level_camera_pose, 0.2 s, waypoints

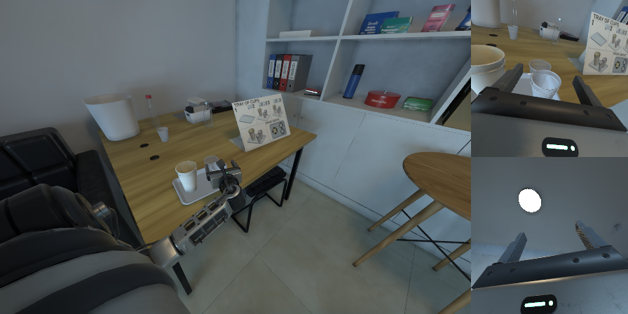R 362 -363 -316, 15 -97 17, 37 -10 -92, 97. L -64 405 521, -29 13 95, 96 0 30, 99. Base. Head 38 35. Camera 534, 0 57 82, 100 0 0
R590409171515403517537490408097 L484601380471513595596500530099 B500500500 E500500

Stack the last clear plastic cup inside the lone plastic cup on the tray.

L485599378471513595596500530099
